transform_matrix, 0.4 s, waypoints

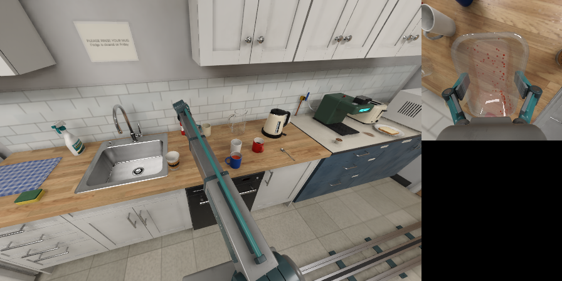R 839 50 166, -17 -35 -92, -38 88 -27, 88. Camera 39 149 748, 76 -20 -61, -25 -97 0
matrix: -0.909 -0.380 -0.172 0.839 -0.303 0.885 -0.354 0.050 0.287 -0.270 -0.919 0.166; gripper: 0.088

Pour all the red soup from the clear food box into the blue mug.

matrix: -0.978 -0.189 -0.088 0.905 -0.177 0.976 -0.123 0.151 0.110 -0.105 -0.988 0.138; gripper: 0.067
